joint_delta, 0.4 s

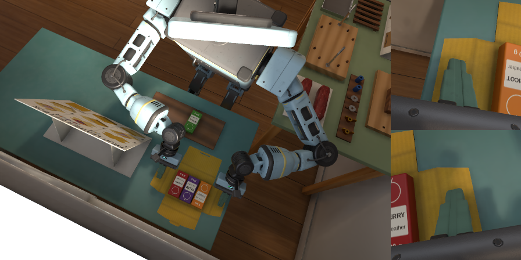R joints 103 7 -90 92 -147 79 81, 579 61 27, 64 11 -76, 16 -99 -1, 0. L joints 71 63 -54 124 -150 74 67, 536 329 29, 65 10 -75, 16 -99 0, 0. Torso joints 354. Base. Camera 730 220 1069, -36 -13 -93, -54 84 9

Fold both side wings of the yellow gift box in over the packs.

R492553499535494485491500 L469551509491509437493500 B500500500
